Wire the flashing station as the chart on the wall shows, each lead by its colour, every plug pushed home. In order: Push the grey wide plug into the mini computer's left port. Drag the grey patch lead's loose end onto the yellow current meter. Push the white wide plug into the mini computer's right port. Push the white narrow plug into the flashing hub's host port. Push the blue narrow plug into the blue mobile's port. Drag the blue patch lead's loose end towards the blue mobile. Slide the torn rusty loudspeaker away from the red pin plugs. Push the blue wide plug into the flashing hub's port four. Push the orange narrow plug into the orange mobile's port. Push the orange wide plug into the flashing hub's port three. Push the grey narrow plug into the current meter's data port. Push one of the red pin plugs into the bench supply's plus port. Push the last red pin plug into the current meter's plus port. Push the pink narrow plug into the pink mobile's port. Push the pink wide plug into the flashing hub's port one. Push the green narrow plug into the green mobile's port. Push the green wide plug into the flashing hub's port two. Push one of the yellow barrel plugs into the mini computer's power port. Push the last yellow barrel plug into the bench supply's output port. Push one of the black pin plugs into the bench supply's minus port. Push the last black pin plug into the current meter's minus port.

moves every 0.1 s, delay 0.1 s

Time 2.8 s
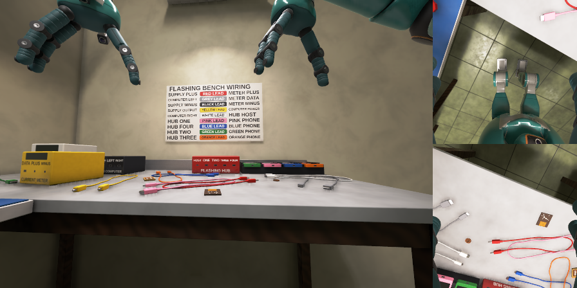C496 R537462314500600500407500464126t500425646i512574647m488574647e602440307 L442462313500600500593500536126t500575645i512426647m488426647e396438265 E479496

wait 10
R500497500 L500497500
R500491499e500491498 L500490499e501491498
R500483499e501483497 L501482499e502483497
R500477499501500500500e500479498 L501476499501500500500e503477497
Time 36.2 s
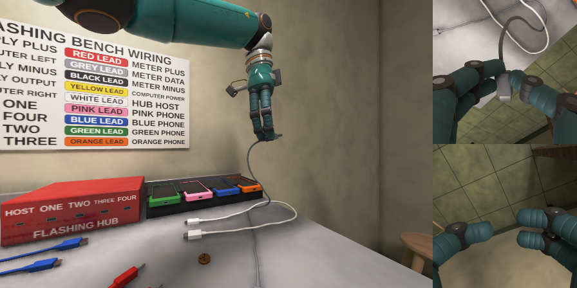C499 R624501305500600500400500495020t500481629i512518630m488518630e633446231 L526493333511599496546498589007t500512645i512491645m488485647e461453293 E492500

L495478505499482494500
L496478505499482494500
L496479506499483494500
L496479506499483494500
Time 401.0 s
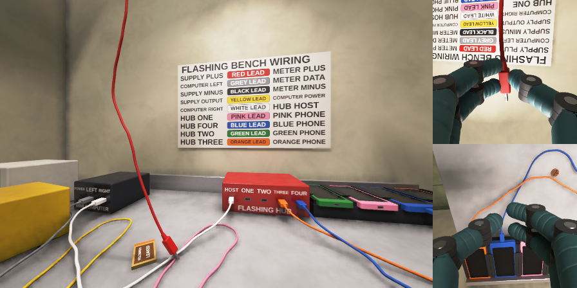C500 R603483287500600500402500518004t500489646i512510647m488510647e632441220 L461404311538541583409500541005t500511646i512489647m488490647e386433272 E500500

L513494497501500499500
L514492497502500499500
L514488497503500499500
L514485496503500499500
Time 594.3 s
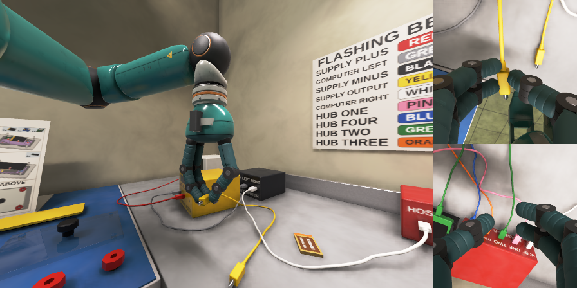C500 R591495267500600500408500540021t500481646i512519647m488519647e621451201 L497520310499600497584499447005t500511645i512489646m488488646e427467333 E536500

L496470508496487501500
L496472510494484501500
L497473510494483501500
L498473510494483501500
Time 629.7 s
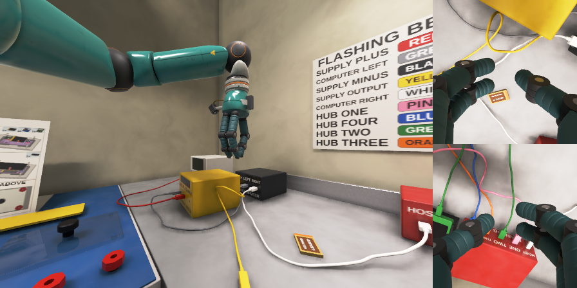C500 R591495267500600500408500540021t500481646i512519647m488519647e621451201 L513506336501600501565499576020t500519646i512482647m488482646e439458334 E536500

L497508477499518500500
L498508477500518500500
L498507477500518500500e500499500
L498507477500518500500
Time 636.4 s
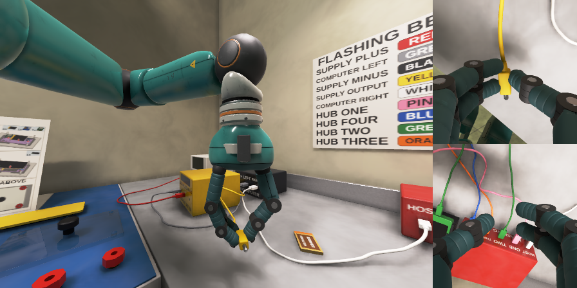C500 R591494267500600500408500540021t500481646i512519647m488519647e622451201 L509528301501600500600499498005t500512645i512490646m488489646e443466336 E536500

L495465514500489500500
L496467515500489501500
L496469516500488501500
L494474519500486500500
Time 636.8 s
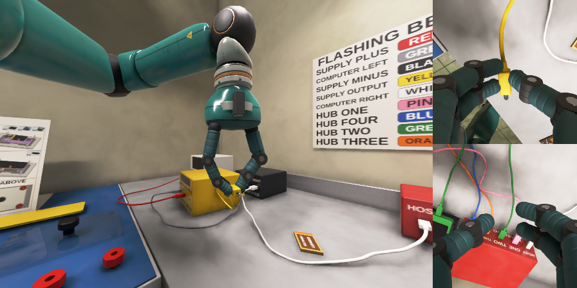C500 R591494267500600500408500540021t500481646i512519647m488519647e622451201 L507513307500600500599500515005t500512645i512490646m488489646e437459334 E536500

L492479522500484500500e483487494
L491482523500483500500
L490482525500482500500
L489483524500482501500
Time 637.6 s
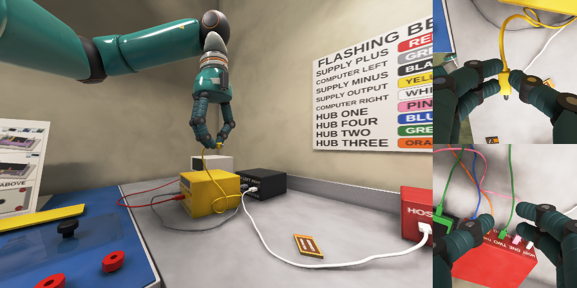C500 R591495267500600500408500540021t500481646i512519647m488519647e621451201 L499499327501600500580500560004t500511645i512490646m488489646e426454330 E536500

L492483524500482501500
L491486524500482501500
L489490525500482500500
L489497526501483500500
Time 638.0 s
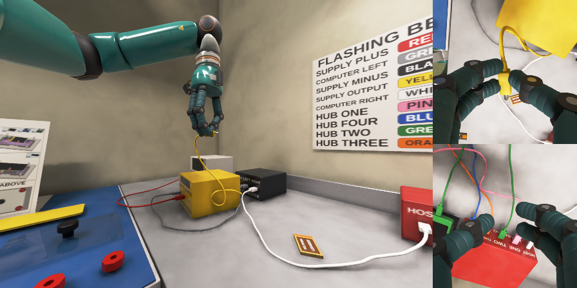C500 R591495267500600500408500540021t500481646i512519647m488519647e621451201 L495492337500600500560500580004t500511645i512490646m488489646e424452329 E536500

L490503527501483500500
L490505527500482500500
L490504527500482500500
L490503526500482500500
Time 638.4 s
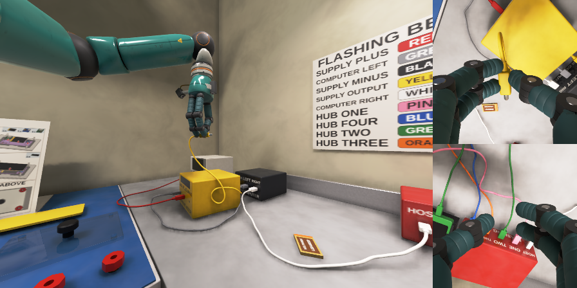C500 R591495267500600500408500540021t500481646i512519647m488519647e621451201 L490493349500600500537500593004t500511645i512490646m488489646e421453328 E536500

L490504527501482500500
L490505527501483500500
L490505527500483500500
L489504527500482501500
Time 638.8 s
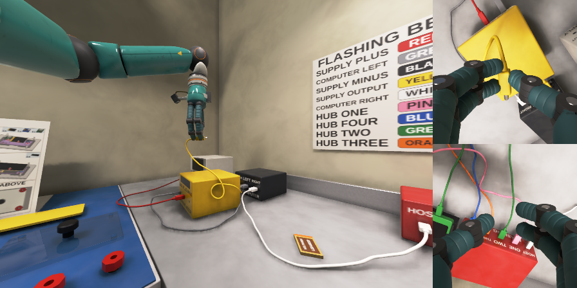C500 R591495267500600500408500540021t500481646i512519647m488519647e621451201 L486495363501600500507500600004t500511645i512490646m488489646e421455328 E536500

L489504525500483501500
L491503520501486500500
L495502514501490500500
L497500507
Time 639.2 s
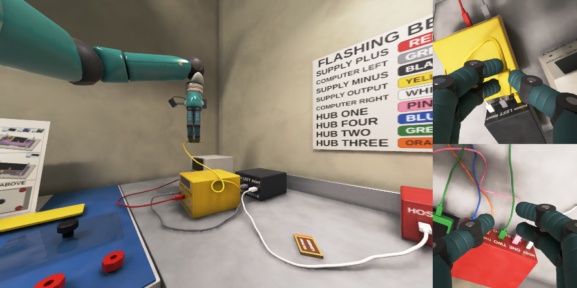C500 R591495267500600500408500540021t500481646i512519647m488519647e621451201 L482496371500600500487500599004t500511645i512490646m488489646e422455329 E536500

L499500502
hold
hold
L502493502501498497500e499495498
L503485505502496493500
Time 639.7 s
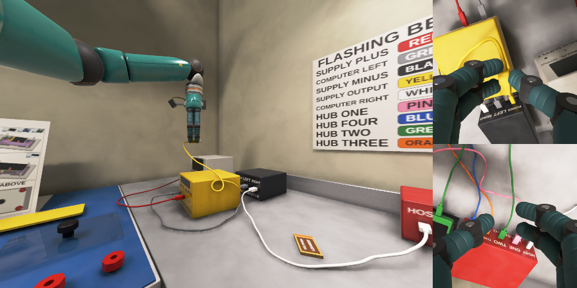C500 R591495267500600500408500540021t500481646i512519647m488519647e621452201 L482496372500600501485499599004t500511645i512490646m488489646e423455329 E536500

L503476507503494489500
L503470508504493486500
L503470509504492486500
L503471510503492486500
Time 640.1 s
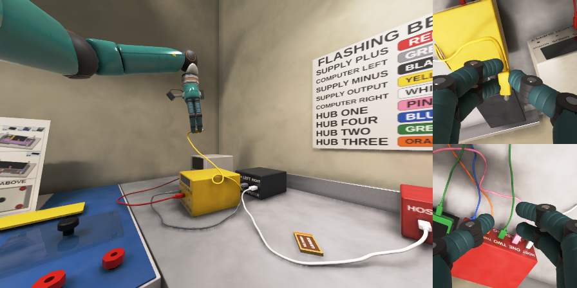C500 R591494267500600500408500540021t500481646i512519647m488519647e621451201 L483484376517598506475498597004t500511645i512490646m488489646e419451327 E536500

L503471510503492486500
L502471509504493486500
L502473507504494489500
L503476505504495491500
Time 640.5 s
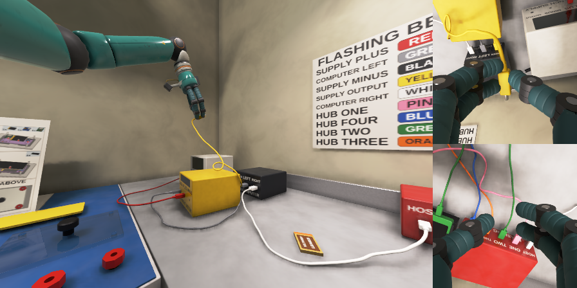C500 R591494267500600500408500540021t500481646i512519647m488519647e622451201 L485473380534593513465500594004t500511645i512490646m488489646e416450325 E536500

L503478503504495492500
L502479502503495493500
L501479503503495493500
L502480504504495493500
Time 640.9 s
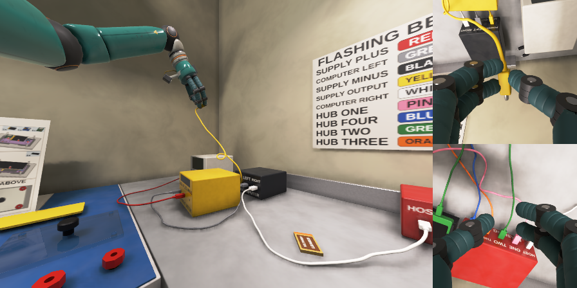C500 R591494267500600500408500540021t500481646i512519647m488519647e621451201 L486461382545587522457500590004t500511645i512490646m488489646e414449324 E536500

L502484503503496494500
L502489502502497496500
L501494501
L500498500500500499500
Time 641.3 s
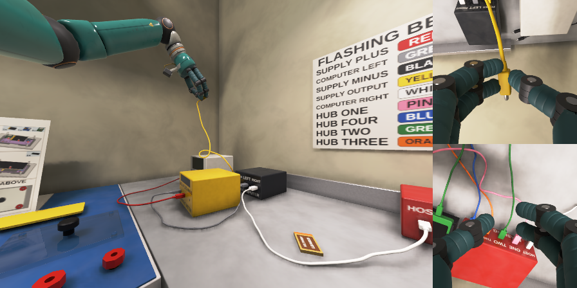C500 R591494267500600500408500540021t500481646i512519647m488519647e622451201 L487455383550582528452500588004t500511645i512490646m488489646e414448323 E536500

hold
hold
hold
hold
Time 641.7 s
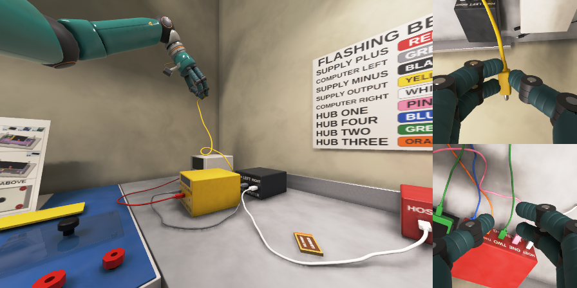C500 R591494267500600500408500540021t500481646i512519647m488519647e622451201 L487455383550582528452500588004t500511645i512490646m488489646e414448323 E536500

hold
hold
hold
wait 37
L498507501499500502500
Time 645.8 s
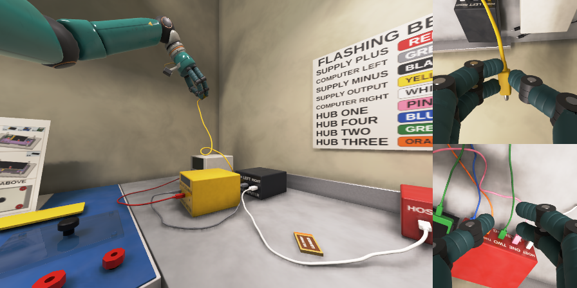C500 R591494267500600500408500540021t500481646i512519647m488519647e622451201 L487455383550582528452500588004t500511645i512490646m488489646e414448323 E536500

L495516502498500505500
L492526502496500508500e500501500
L490533503494500510500e501501501
L489536504494500510500
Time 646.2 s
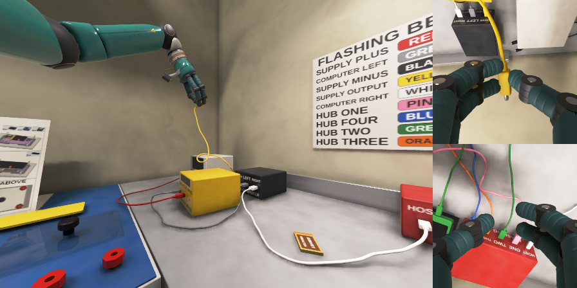C500 R591494267500600500408500540021t500481646i512519647m488519647e622451201 L485463384543587524452500588004t500511645i512491646m488489646e414449323 E536500

L489537504494500510500
L489537504494500511500
L490535504494500511500
L491535504494500511500
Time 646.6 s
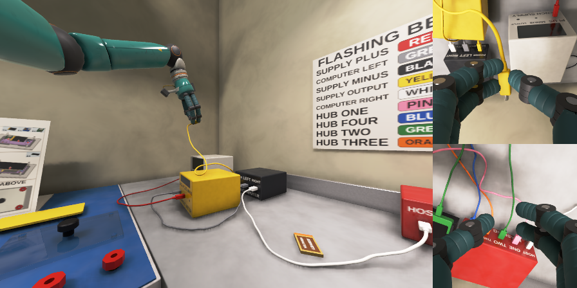C500 R591495267500600500408500540021t500481646i512519647m488519647e621451201 L479482385527595514452500588004t500511645i512491646m488489646e416452325 E536500

L491535504495500510500
L494534503495500508500
L496533502494499506500
L498532502494499505500
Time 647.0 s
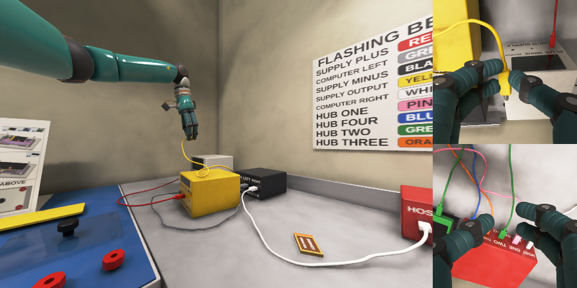C500 R591495267500600500408500540021t500481646i512519647m488519647e621451201 L476495387515599507452501588004t500511645i512491646m488489646e418455327 E536500

L498531503494500505500
L498533504494500506500
L498535505494499506500
L499535505494500505500
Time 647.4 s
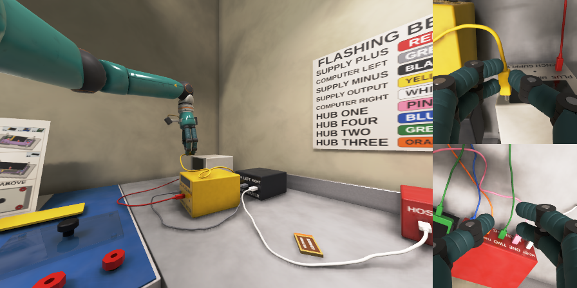C500 R591495267500600500408500540021t500481646i512519647m488519647e621451201 L475510388507600498451505587004t500511645i512491646m488489646e423460331 E536500

L500532505495500504500
L501528504497500503500
L503524503498500502500
L504521503
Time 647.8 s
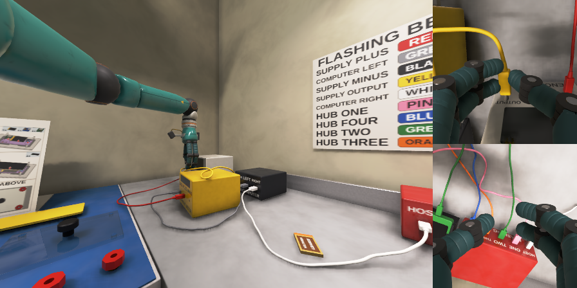C500 R591495267500600500408500540021t500481646i512519647m488519647e621451201 L475523389502600491450509586004t500511645i512491646m488489646e430466334 E536500

L505519504
L505517504
L505515503
L505512503
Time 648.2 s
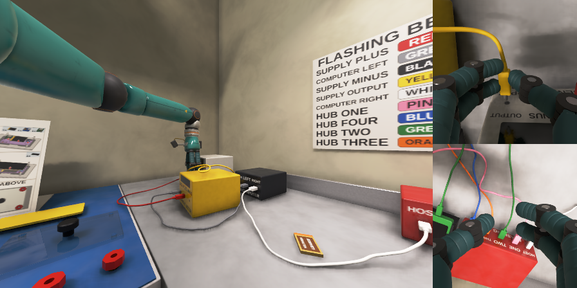C500 R591495267500600500408500540021t500481646i512519647m488519647e621451201 L477532391501600490450509586004t500511645i512491646m488489646e434470335 E536500

L505509503
L504506503
L503504502
hold
